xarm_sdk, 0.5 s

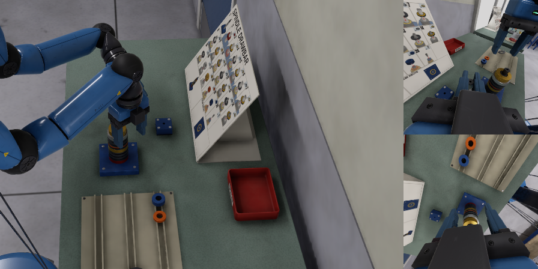R 482 92 1036, 0 0 -100, -82 -58 0, 64. L 518 259 1019, 43 -83 -34, -89 -46 0, 14. Base. Camera 451 -1014 2175, 14 69 -71, 99 -13 6
right.set_servo_cartesian([481.5, 91.7, 1035.6, 179.9, -0.3, -54.6])
right.set_gripper_position(578)
left.set_servo_cartesian([517.6, 259.1, 1019.2, -180.0, -70.2, -62.5])
left.set_gripper_position(131)
base.move(0.0, 0.0, 0.0)

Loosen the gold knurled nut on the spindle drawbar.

right.set_servo_cartesian([469.7, 115.3, 1040.2, 179.9, -0.4, -73.2])
left.set_servo_cartesian([517.6, 259.3, 1019.2, -180.0, -70.2, -62.5])
left.set_gripper_position(4)
base.move(0.0, 0.1, 0.0)
